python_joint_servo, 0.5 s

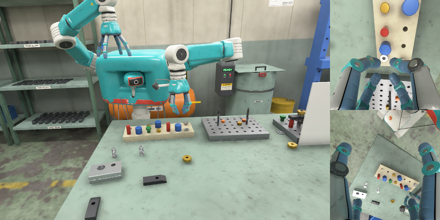R joints 122 21 -53 72 113 -115 -1, 352 39 322, 0 0 -100, 0 100 0, 126, tips 0 -73 123, 72 0 123, 0 72 123, -72 0 123. L joints 90 81 -73 111 -79 91 -69, 440 339 109, 4 6 -100, -48 -88 -7, 25, tips 0 19 124, 19 0 123, 0 -19 123, -19 0 123. Torso joints 355. Base. Camera 1156 452 395, -91 -22 -36, -22 97 -4
right.servo_j([2.123, 0.358, -0.919, 1.262, 1.969, -2.010, -0.021])
right.gripper.move(0.126)
right.move_thumb(0.000, -0.073, 0.123)
right.move_index(0.072, 0.000, 0.123)
right.move_middle(0.000, 0.072, 0.123)
right.move_ring(-0.072, 0.000, 0.123)
left.servo_j([1.568, 1.409, -1.282, 1.940, -1.387, 1.588, -1.198])
left.gripper.move(0.025)
left.move_thumb(0.000, 0.019, 0.124)
left.move_index(0.019, 0.000, 0.123)
left.move_middle(0.000, -0.019, 0.123)
left.move_ring(-0.019, 0.000, 0.123)
torso.move(0.355)
base.move(0.000, 0.000, 0.000)

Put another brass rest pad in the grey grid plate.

right.servo_j([2.125, 0.357, -0.919, 1.259, 1.970, -2.012, -0.022])
left.servo_j([1.604, 1.169, -1.321, 1.809, -1.368, 1.551, -1.073])
